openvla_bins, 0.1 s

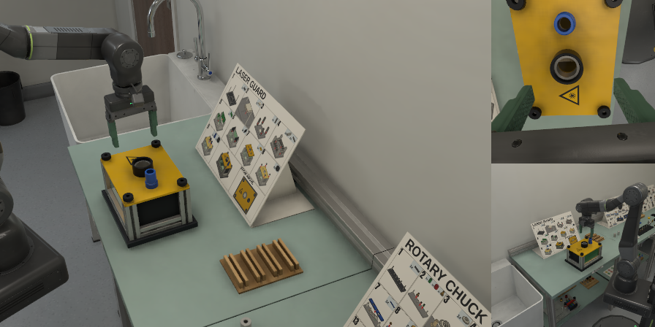R -276 -68 1509, 1 82 57, -87 29 -40, 90. Base. Camera 1923, -1 -82 -57

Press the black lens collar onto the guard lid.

123 120 120 128 128 128 253 128 128 128
